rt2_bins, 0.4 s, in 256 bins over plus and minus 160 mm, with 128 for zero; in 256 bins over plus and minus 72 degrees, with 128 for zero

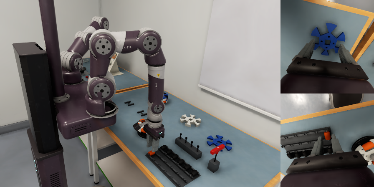R 266 -281 53, -1 0 -100, 0 100 0, 30. L 307 325 47, 0 0 -100, 1 100 0, 80. Base. Camera -246 -859 669, 54 73 -41, 81 -58 4

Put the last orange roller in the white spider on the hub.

0 128 129 118 128 128 128 174 128 128 128 128 128 128 39 128 128 128
